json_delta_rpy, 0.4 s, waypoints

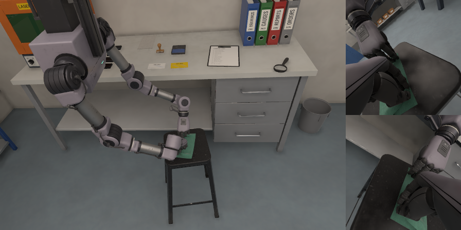R 404 -34 666, -1 -5 -100, 21 98 -6, 1, tips 15 38 125, 21 55 125, 5 54 125, -11 40 66, -27 38 59. L 422 98 666, 0 6 -100, 7 100 6, 4, tips 15 -37 125, 21 -56 125, 5 -56 125, -11 -40 66, -27 -38 59. Base. Camera 521 -919 1773, -10 74 -67, 99 5 -9

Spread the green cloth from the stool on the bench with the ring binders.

{"right": {"position": {"x": -0.1, "y": 2.0, "z": -2.0}, "rotation": {"roll": 0.3, "pitch": -0.2, "yaw": 0.1}, "grip": 0.00, "thumb": {"thumb_x": -0.2, "thumb_y": 5.1, "thumb_z": -1.2}, "index": {"index_x": -0.2, "index_y": -5.8, "index_z": -0.3}, "middle": {"middle_x": 0.0, "middle_y": -3.7, "middle_z": -0.3}, "ring": {"ring_x": 0.1, "ring_y": 0.2, "ring_z": -0.2}, "little": {"little_x": 0.2, "little_y": 0.0, "little_z": 0.0}}, "left": {"position": {"x": -1.8, "y": -4.1, "z": 0.0}, "rotation": {"roll": -0.2, "pitch": 0.0, "yaw": 0.3}, "grip": 0.00, "thumb": {"thumb_x": 0.0, "thumb_y": -9.0, "thumb_z": -0.4}, "index": {"index_x": -0.2, "index_y": 7.0, "index_z": 0.8}, "middle": {"middle_x": 0.0, "middle_y": 7.6, "middle_z": 0.4}, "ring": {"ring_x": 0.1, "ring_y": 0.0, "ring_z": -0.7}, "little": {"little_x": 0.2, "little_y": 0.0, "little_z": 0.0}}, "base": {"forward": 0.1, "left": 0.6, "turn_left": 0.0}}
